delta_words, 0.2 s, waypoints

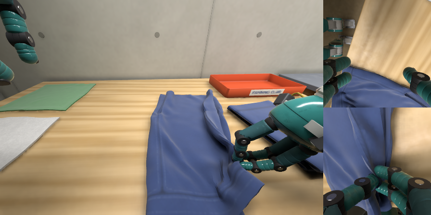R 158 212 151, -46 88 13, 85 48 -23, 0, tips 0 -5 145, 12 4 147, -12 4 147. L -163 23 135, 0 100 0, -39 0 92, 69, tips 0 44 146, 12 -43 147, -12 -42 146. Base. Head -20 32. Camera 265, 0 53 85, 100 0 0

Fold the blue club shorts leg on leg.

R right 7 down 5 away 1 tipright 1 open 1t500530479i500476486m500475485 L open 1t500500500i500500500m500500500 B500500500
